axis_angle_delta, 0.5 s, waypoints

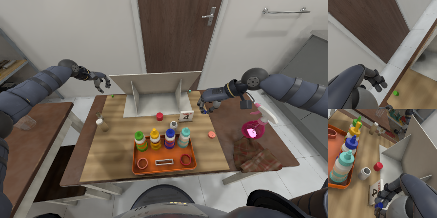R 454 -231 155, 1 -1 -100, 42 91 0, 5, tips 15 35 124, 24 55 126, 6 55 125, -10 42 56, -22 42 51. L 712 300 112, 0 0 -100, -90 43 0, 34, tips 15 -22 125, 23 -71 125, 6 -71 125, -10 -40 66, -22 -39 60. Base. Camera 126 -7 589, 63 -6 -77, -9 -100 0

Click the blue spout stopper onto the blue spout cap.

right position: -6.4 13.0 3.9; rotation: 0.00 0.01 1.00 31.0; gripper: 0.0; thumb: 0.1 1.0 -0.3; index: -0.2 -0.6 -0.2; middle: 0.0 -0.4 -0.2; ring: 0.0 0.0 0.0; little: 0.0 0.0 0.0
left position: 0.0 0.0 -0.1; gripper: 3.4; thumb: 0.0 0.0 0.0; index: 0.0 0.0 0.0; middle: 0.0 0.0 0.0; ring: 0.0 0.0 0.0; little: 0.1 0.0 0.0
base: 0.0 0.0 0.0
